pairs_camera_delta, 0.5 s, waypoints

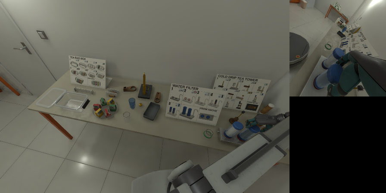R 727 211 798, 0 67 74, -90 -33 30, 65, tips 15 7 122, 23 87 123, 6 88 123, -8 31 78, -18 32 70. Base. Head -2 48. Camera 914, 0 -67 -74

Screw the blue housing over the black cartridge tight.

position x=+0 y=+1 z=+1 grip=-26 thumb thumb_x=+0 thumb_y=+11 thumb_z=-1 index index_x=+0 index_y=-11 index_z=+0 middle middle_x=+0 middle_y=-12 middle_z=-1 ring ring_x=+0 ring_y=-1 ring_z=-4 little little_x=+1 little_y=-1 little_z=-2 | base forward=+0 left=+0 turn_left=+0.0 | head pan=-0.3 tilt=+0.1
